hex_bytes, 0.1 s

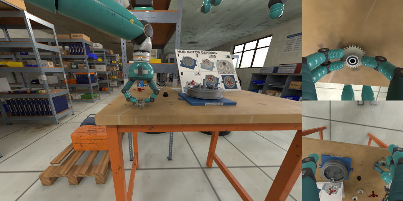R 173 -115 223, 0 100 0, -98 0 -21, 126, tips 0 -75 146, 12 74 147, -12 74 147. L -41 118 372, -5 100 0, 100 5 1, 29, tips 0 23 129, 12 -22 131, -12 -22 131. Base. Camera 130, 0 28 96, 100 0 0

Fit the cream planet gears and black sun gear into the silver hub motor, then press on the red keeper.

800800800800800800000800800800800800800800800800800800800800800800C5B800800800800800800800800800800800800
